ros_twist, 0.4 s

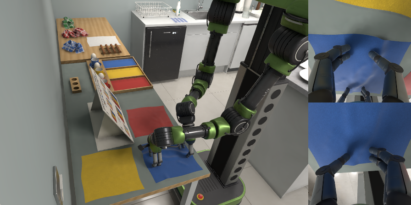R 375 126 817, 0 0 -100, 0 -100 0, 45, tips 0 -31 145, 12 30 147, -12 30 146. L 552 126 817, 0 0 -100, 0 -100 0, 43, tips 0 30 145, 12 -30 146, -12 -30 146. Base. Camera 868 753 1685, -34 -73 -60, -93 36 8

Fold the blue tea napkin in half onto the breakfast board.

right_twist: {linear: {x: 0.000, y: 0.000, z: 0.000}, angular: {x: 0.00, y: 0.00, z: 0.00}}
right_gripper: {position: 0.028}
right_thumb: {thumb_x: 0.000, thumb_y: 0.024, thumb_z: -0.005}
right_index: {index_x: 0.000, index_y: -0.021, index_z: -0.004}
right_middle: {middle_x: 0.000, middle_y: -0.018, middle_z: -0.004}
left_twist: {linear: {x: 0.000, y: 0.000, z: 0.000}, angular: {x: 0.00, y: 0.00, z: 0.00}}
left_gripper: {position: 0.033}
left_thumb: {thumb_x: 0.000, thumb_y: -0.019, thumb_z: -0.005}
left_index: {index_x: 0.000, index_y: 0.015, index_z: -0.002}
left_middle: {middle_x: 0.000, middle_y: 0.016, middle_z: -0.004}
cmd_vel: {linear: {x: 0.000, y: 0.000}, angular: {z: 0.000}}
